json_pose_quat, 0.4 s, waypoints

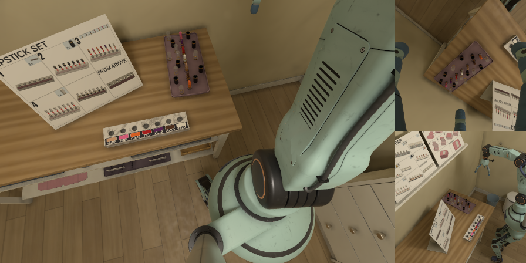R 427 -172 429, 0 0 -100, 0 100 0, 142, tips 0 -82 147, 71 41 147, -71 41 147. Base. Head -26 69. Camera 21 186 731, 33 -16 -93, -43 -90 0
{"arm": {"position": [0.427, -0.172, 0.429], "rotation": [0.002, 0.000, 1.000, -0.001], "gripper": 0.142, "thumb": [0.000, -0.082, 0.147], "index": [0.071, 0.041, 0.147], "middle": [-0.071, 0.041, 0.147]}, "base": [0.000, 0.000, 0.000], "head": [-0.450, 1.200]}

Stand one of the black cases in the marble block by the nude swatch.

{"base": [0.010, -0.011, 0.016], "head": [-0.448, 1.199]}
